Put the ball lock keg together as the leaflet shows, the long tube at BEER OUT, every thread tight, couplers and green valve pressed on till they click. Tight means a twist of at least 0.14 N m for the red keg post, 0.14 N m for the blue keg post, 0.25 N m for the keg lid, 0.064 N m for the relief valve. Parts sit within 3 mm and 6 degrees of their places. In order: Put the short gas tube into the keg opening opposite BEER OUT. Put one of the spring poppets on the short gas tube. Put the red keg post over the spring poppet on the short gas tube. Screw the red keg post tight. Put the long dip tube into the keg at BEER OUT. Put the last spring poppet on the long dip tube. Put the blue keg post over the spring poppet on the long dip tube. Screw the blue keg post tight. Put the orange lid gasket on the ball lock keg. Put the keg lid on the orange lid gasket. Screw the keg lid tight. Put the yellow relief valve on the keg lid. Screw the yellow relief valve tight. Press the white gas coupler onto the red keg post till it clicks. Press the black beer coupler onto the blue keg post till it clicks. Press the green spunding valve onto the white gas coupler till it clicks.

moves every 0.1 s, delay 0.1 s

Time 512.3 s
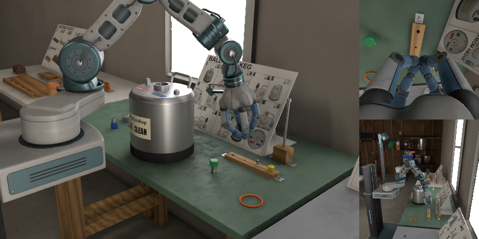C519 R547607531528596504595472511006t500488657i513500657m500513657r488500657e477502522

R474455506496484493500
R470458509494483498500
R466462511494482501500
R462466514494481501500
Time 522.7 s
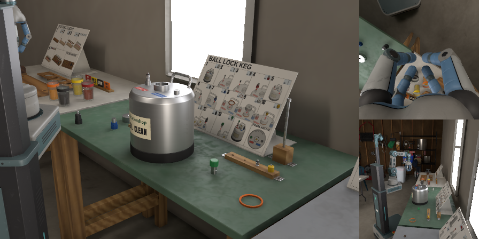C519 R344561622500600500448500586024t500478657i521500657m500522658r478500658e344485546

B550498458
B544498465
R499499499 B537499471
B528499478
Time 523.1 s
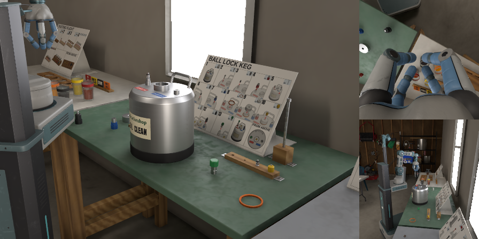C519 R361562647500600500460500592024t500478657i521500657m500522658r478500658e351485574

B520499486
R499499498 B511500493
hold
hold
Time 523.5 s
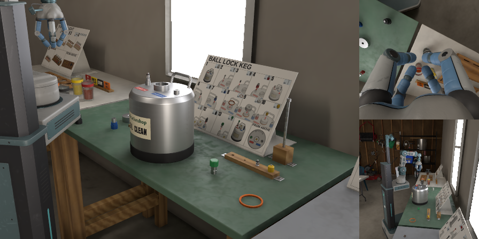C519 R367562655500600499464501593024t500478657i521500657m500522658r478500658e355485585

hold
hold
hold
hold
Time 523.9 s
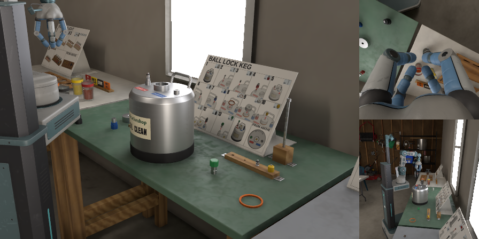C519 R366561655500600500463500593024t500478657i521500657m500522658r478500658e354485585

hold
hold
hold
R510504501502498500500t500495500i505500500m500505500r495500500
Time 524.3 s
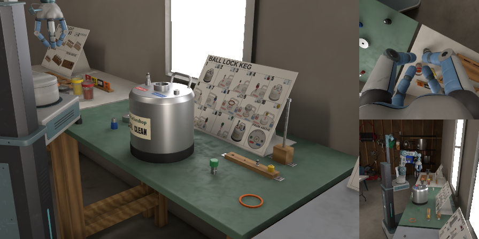C519 R367561655500600500464500593024t500478657i521500657m500522658r478500658e355485585

R522509502505497499500t500491500i509500500m500509500r491500500
R536514502512494495500
R545517502519491491500
R549519502519489489500
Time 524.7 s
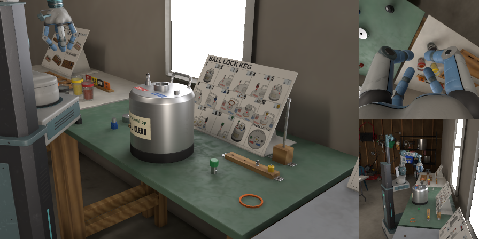C519 R378566656504599512457491590040t500470657i529500657m500529658r471500658e355485582

R552520503515488487500
R553521505507487488500
R553520505500487490500
R554521506497486491500
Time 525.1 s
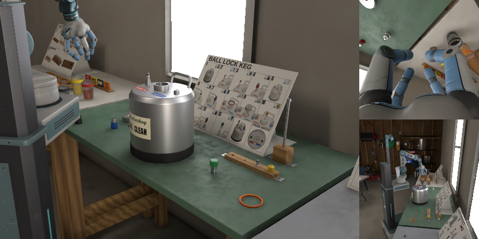C519 R400575659515594530439484578042t500470657i530500657m500531658r469500658e357484580

R554521506496485490500
R553520505496485490500
R552520505495484491500
R553520506495484491500
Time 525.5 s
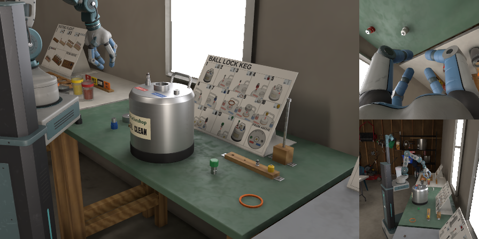C519 R423583661521594529423498563042t500470657i530500657m500531658r469500658e369485592

R553521506495484491500
R553521506495484492500e537513525
R553521506495484492500
R553521505495484492500
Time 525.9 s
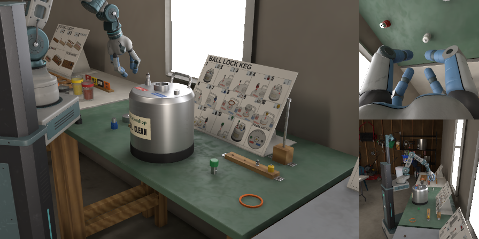C519 R445592664525593526410512543042t500470657i530500657m500531658r469500658e385489604

R553520505495484492500
R553520506495485493500
R553520506494486493500
R553521506493487496500
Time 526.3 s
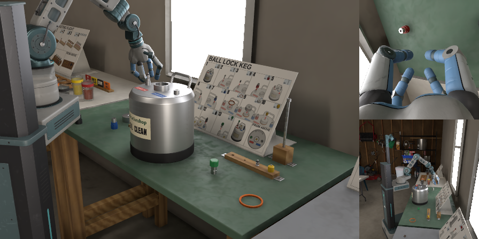C519 R465600666528593525405523523042t500470657i530500657m500531658r469500658e403496612

R554521506492487500500
R554520507490488507500
R552519506488490512500
R543516505490492512500
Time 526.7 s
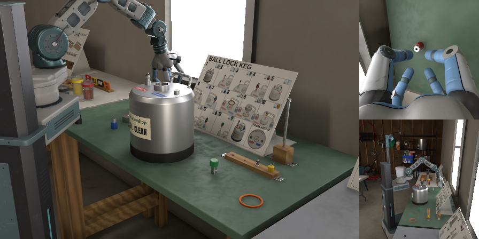C519 R490610669520597516402520499042t500469657i530500657m500531658r469500658e424507620

R532512503493494508500
R519506502497496503500
R510504502
R504501501501500500500
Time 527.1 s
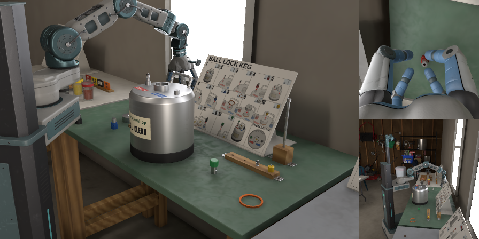C519 R502615670509599508401510489042t500469657i530500657m500531658r469500658e443521624

R502500500
hold
hold
R494504502
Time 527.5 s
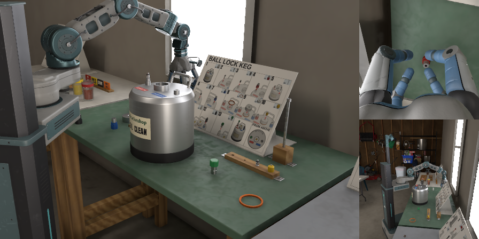C519 R503615670509599508401510490042t500469657i530500657m500531658r469500658e444522624

R488509504
R482516506
R481521506t500505500i496500500m500495500r505500500
R486524504e492511507
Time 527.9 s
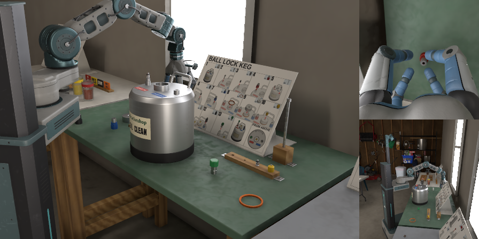C519 R497620672509599508401510490042t500470657i530500657m500531658r469500658e442522626

R493524502t500505500i496500500m500495500r505500500e498514506
R498520501t500505500i496500500m500494500r505500500
R500513500t500505500i496500500m500495500r505500500
R500506500t500505500i496500500m500495500r505500500
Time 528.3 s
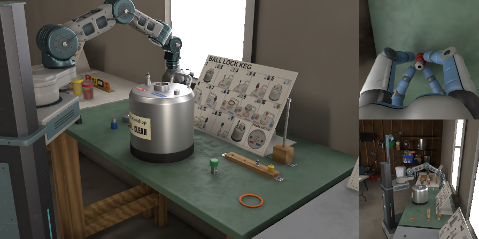C519 R494629673509599508401510490029t500476657i525500657m500524658r476500658e440527628

R499502500t500505500i496500500m500494500r505500500
Rt500505500i501500500m500494500r505500500
Rt500503500m500500499r505500500
Rt500499500r505500500
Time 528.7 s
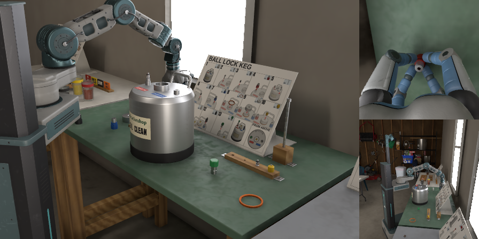C519 R494630673509599508401510490021t500481658i524500657m500520659r481500658e441527628

Rt500499499r505500500
Rt500503499i499500500m500497499r502500499
Rt500509497i490500497m500489496r509500495
R500498499t500514494i482500492m500481491r517500490
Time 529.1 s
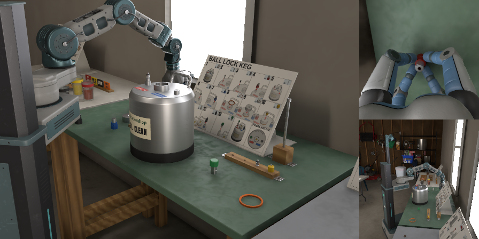C519 R494630673509599508401510490021t500481658i525500657m500521657r484500658e441528628

R499491496501500499500t500514493i480500490m500480490r519500489
R498481491503501497500t500510494i484500492m500484492r514500492
R496469481508503490500t500510495
R494462471512504483500r513500493
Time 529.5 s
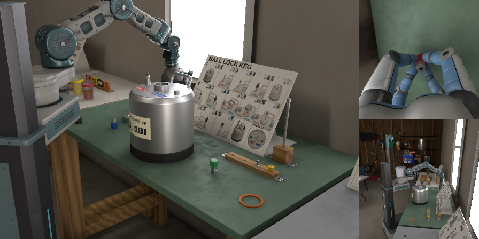C519 R494625670513598512401514491017t500483657i523500657m500519657r486500656e439523626

R491460464513505481500
R491461461512506484500
R492462460507506491500
R493462460501506498500t500511495i482500491m500482491r515500492
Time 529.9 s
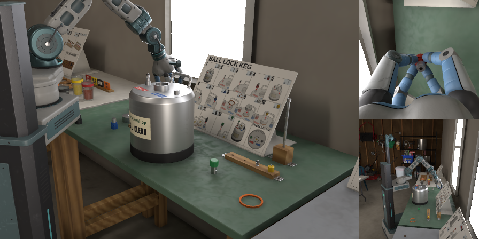C519 R491607655538588528408538504017t500483657i523500657m500519657r486500656e422504613

R493464460498507503500t500513493i480500489m500480489r517500490
R493465460497507505500t500514493i478500488m500478488r519500489
R493466458497508505500
R493467457497508505500
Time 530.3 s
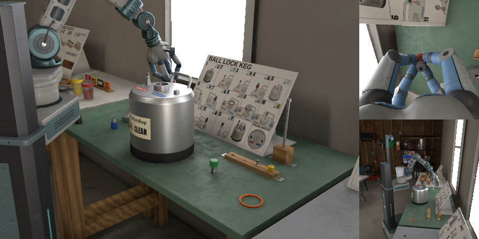C519 R488591638538590523408536512016t500483657i523500657m500518657r487500656e410493602

R493468457497508505500r518500489
R493469456497508504500
R492471454497508504500
R492472453497507504500
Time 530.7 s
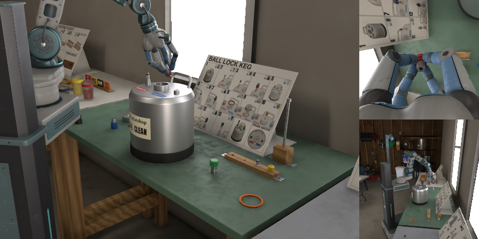C519 R486579621536592516408533521016t500483657i523500657m500518657r487500656e400487594

R492474452496507503500
R492476451496508504500
R492478450496507507500
R493481449496506512500
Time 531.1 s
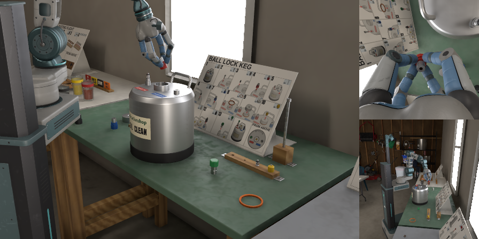C519 R481567598534594507410530531016t500483657i523500657m500518657r487500656e391485590

R494485450496506519500r517500490
R495489452496505524500
R497494460498503520500
R497498470499502513500
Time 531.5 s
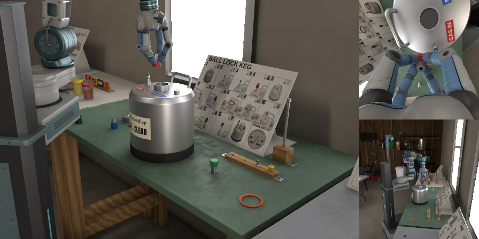C519 R478561577509600500407508536016t500483657i523500657m500518657r487500656e400485588

R496500481500502507500
R498501490t500510495i484500492m500485492r510500495
R500501496
hold
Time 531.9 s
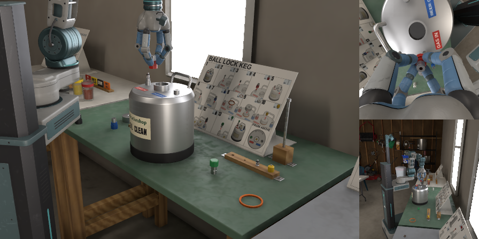C519 R477562570500600500408500538016t500483657i523500657m500518657r486500656e407485586

hold
R495500502i483500492
R489500504
R487499505
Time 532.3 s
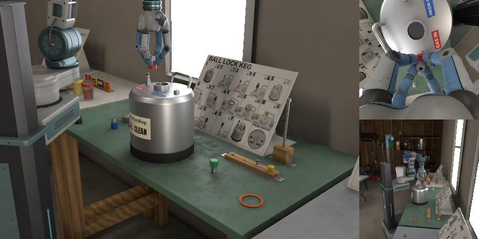C519 R476562571500600500408500538016t500483657i523500657m500518657r486500657e407485586

R489499505
hold
hold
R500500500
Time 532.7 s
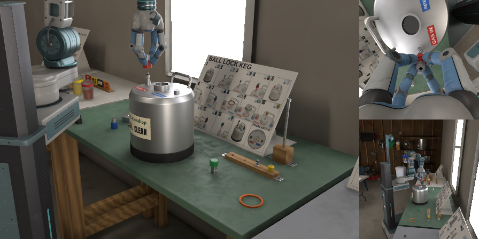C519 R472561572500600500408500538016t500483657i523500657m500518657r486500657e402485587

hold
R500501500
R501507500
R501513501i483500491m501484491r509500495
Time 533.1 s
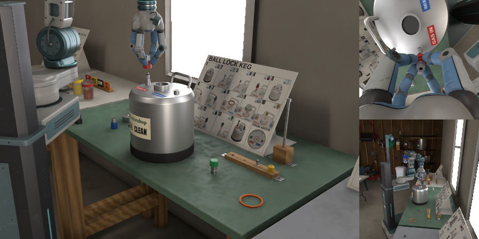C519 R472562572500600500408500538016t500483657i523500657m500518657r486500657e402485587

R501516501
R500516501
R500516500
R500515500
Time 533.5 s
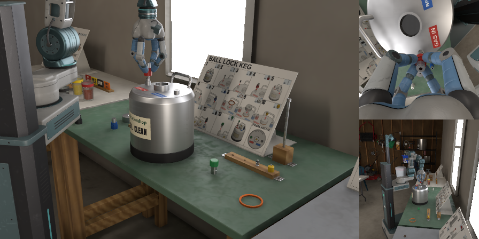C519 R472569572500600500408500538016t500483657i523500657m500518656r486500657e404485587

R500513500
R500510500
R500508500
R500506500
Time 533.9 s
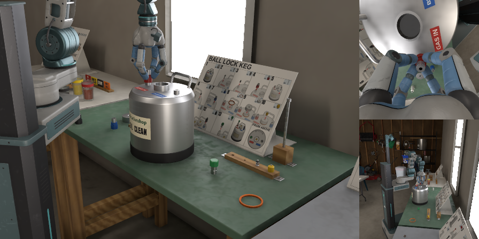C519 R472574572500600500408500538016t500483657i523500657m500518656r486500657e406485586

hold
hold
Rt500511495i480500490m500481490r511500495
Rt500513494i478500489m500479489r513500494
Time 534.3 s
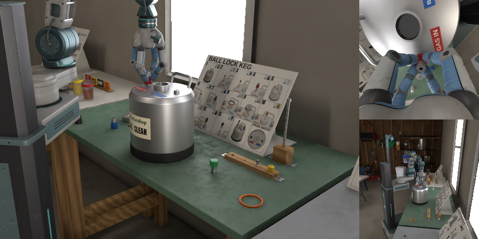C519 R472575572500600500408500538016t500483657i523500657m500518657r486500656e406485586

R500500500500502500500t500514493i476500487m500477487r515500492
R501501500500513500500
R501502500500527500500t500512494i479500489m501480489r511500494
R500501500500541500500t500510495i482500491m501482490r510500495
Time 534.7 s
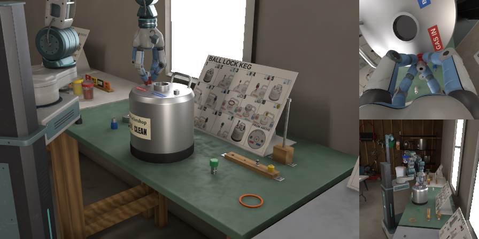C519 R473575572500600500413500550016t500483657i523500657m500518657r487500656e406485586

R500501500500551501500t500512494i480500489m501480489r512500494
R500502500500555501500t500514494i477500488m501478488r514500493
R499502500500556501500t500515493i476500487m501477487r515500492
R499501500500556500500
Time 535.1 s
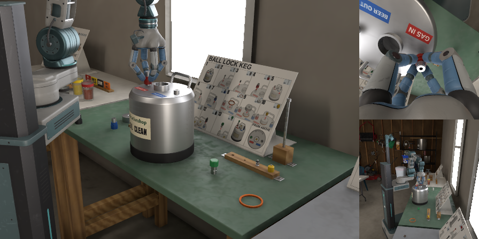C519 R473575571500600500470500595016t500483657i523500657m500518656r486500657e406485586

R498502500500555500500t500515492m501478487
R498502501501555500500
R498502502501556501500
R498502502501556501500
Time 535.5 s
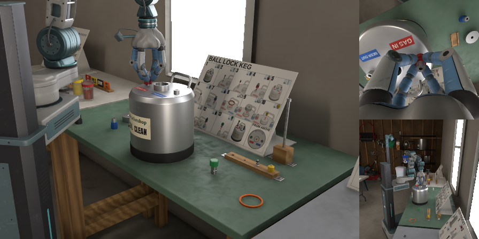C519 R473575571501600500549500587016t500483657i523500656m500518656r486500657e406485586

R498502503501555500500
R498502504501555500500
R498502504501555500500
R499502504500555500500
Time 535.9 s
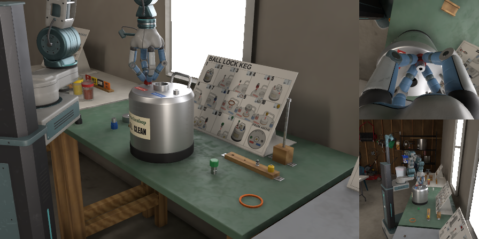C519 R472575570500600500597500523016t500483657i522500656m500518656r486500657e406485586

R500502504500555500500
R500502505501555500500
R501501504501556500500
R502502504501556500500
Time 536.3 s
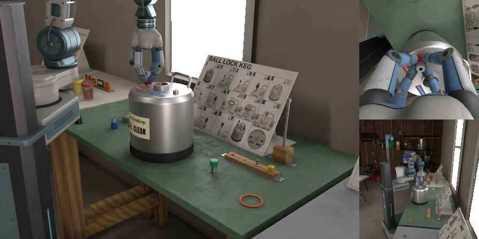C519 R471575571500600500584500445016t500483657i522500656m500518656r486500657e405485586

R502502504500555499500
R503501504500555499500
R503501504500555499500
R504502503500555499500
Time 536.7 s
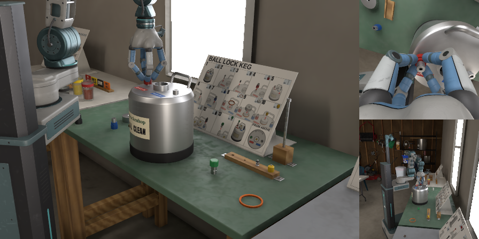C519 R471576572499600500517500401016t500483657i522500656m500518657r486500657e405485586

R504501503500555499500
R504501502500556499500
R505502501500556499500
R504501500500556499500
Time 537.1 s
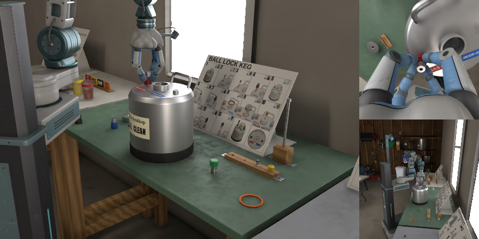C519 R471576573500600500440500420016t500484657i522500656m500518657r486500657e405485586

R504501500500554500500t500511494i483500491m500482490r511500494
R504502499500545500500t500504498i494500497m500494497r504500498
R503502499500534500500t500499500i501500500m500501500r499500500
R502501498499516499500t500497500i503500500m500503500r497500500
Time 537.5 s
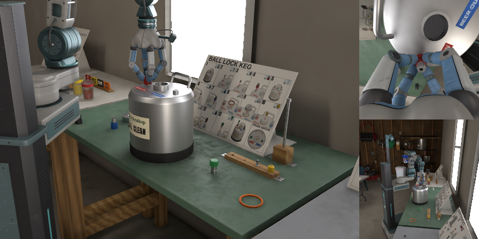C519 R472576573500600500402500479017t500483656i523500656m500519657r485500657e406485586

R501502497499498500500t500495500i505500500m500505500r495500500
R500501497500479500500t500492500i507500500m500506500r489500500
R500501498500465500500t500493501i503500501m500506500r489500500
R500500499500454500500i498500501m500503500r490500500
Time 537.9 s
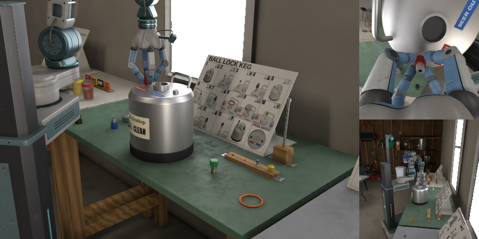C519 R472576572500600500405500468029t500477657i529500657m500525657r478500657e406485586

R500500501500447500500m500500501r497500500
R500500500500443500500m500499500r501500500
R500500500500442500500i499500500
R500500500500443500500m500499500e499502501
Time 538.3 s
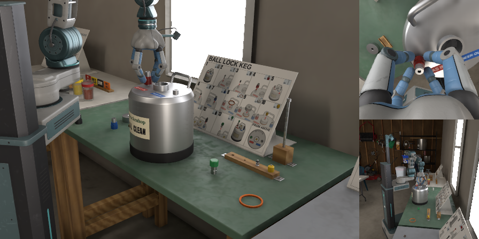C519 R472576572500600500456500410034t500474657i526500657m500527657r473500657e406485586

R500500500500443500500
R500500500500442500500
R500500500500443500500
R500500500500443500500
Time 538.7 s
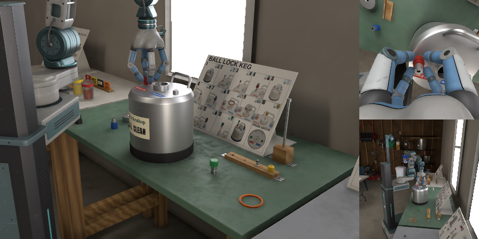C519 R472576572500600500538500408033t500474657i526500657m500526657r474500657e406485586

R500500500500443500500
R500500500500443501500
R500500500500443501500
R500500500500442500500
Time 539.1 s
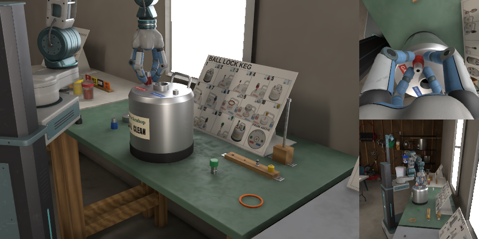C519 R472576572500600500595500467033t500474657i526500657m500526658r474500657e406485586

R500500500500442500500
R500500500500443500500
R500500500500443500500
R500500500500443500500
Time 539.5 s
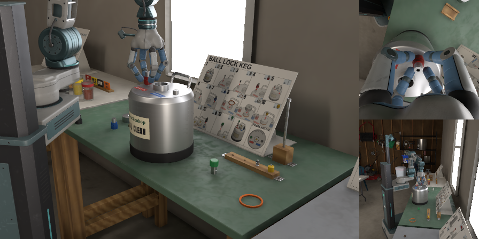C519 R472576572500600500587500550033t500474657i526500657m500526658r474500657e406485586

R500500500500443500500e500503501
R500500500500443500500
R499500500500442500500
R500500500499442500500
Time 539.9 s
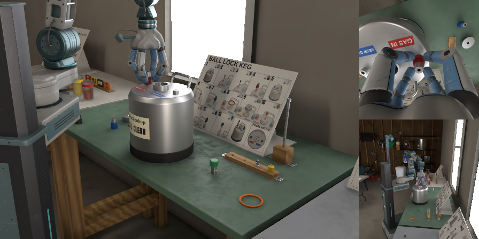C519 R472576572500600501520500598033t500474657i526500657m500526658r474500657e406486586

R501500500500443500500
R500499501500443499500
R500500500500445499500t500505500i495500500m500495500r504500500
R500500500500454500500
